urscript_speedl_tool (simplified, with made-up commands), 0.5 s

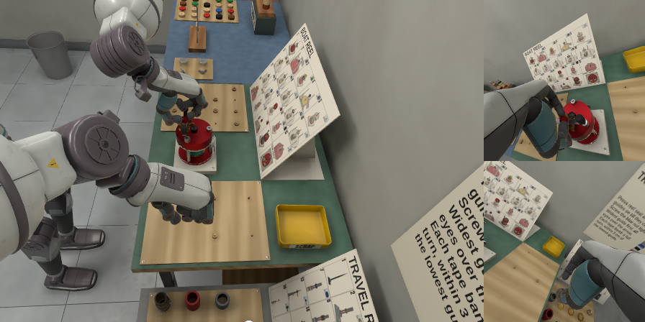R -62 539 285, 0 100 0, 100 0 6, 11, tips 22 36 153, 23 80 155, 9 55 92. L -107 584 596, -1 100 0, -83 -1 -55, 3, tips 24 -41 132, 27 -74 135, 9 -55 91. Base. Camera 728, 6 78 62, 100 -8 0

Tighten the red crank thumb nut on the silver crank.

right: speedl(in_tool([0.000, 0.000, 0.000, 0.00, 0.00, 0.00]), a=5)
right: rq_move(231)
right: set_thumb([0.000, 0.000, 0.000])
right: set_index([0.000, 0.000, 0.000])
right: set_middle([0.000, 0.000, 0.000])
left: speedl(in_tool([0.003, -0.005, 0.001, 0.00, 0.00, 0.88]), a=5)
left: rq_move(255)
left: set_thumb([0.001, -0.007, -0.002])
left: set_index([0.001, 0.007, -0.002])
left: set_middle([0.000, 0.000, -0.012])
set_base([0.000, 0.000, 0.000])
